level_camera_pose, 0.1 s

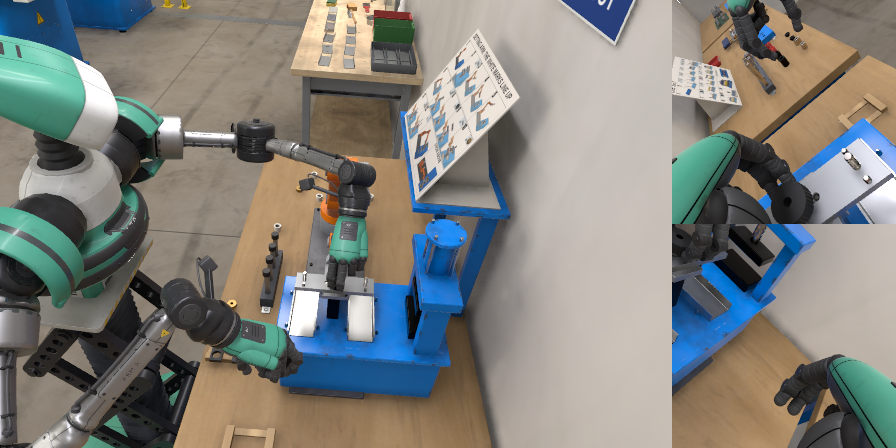R -78 691 431, 1 100 0, 99 -1 11, 51, tips 15 14 125, 24 80 126, 6 80 126, -10 40 66, -21 39 59. L 46 705 664, -1 100 0, 12 0 99, 28, tips 16 -27 124, 23 -72 125, 6 -68 125, -10 -43 56, -22 -42 51. Base. Camera 1005, 4 64 76, 100 -6 0
R480673358501600500599499511051t500500500i500500500m500500500r500500500l500500500 L511676416499600500512500599028t500500500i500500500m500500500r500500500l500500500 B500500500

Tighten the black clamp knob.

R480673358501600500599499511050r500500501l500500499 L511676416499600500512500599013t499489497i500507499m500506498r500500501l501500501
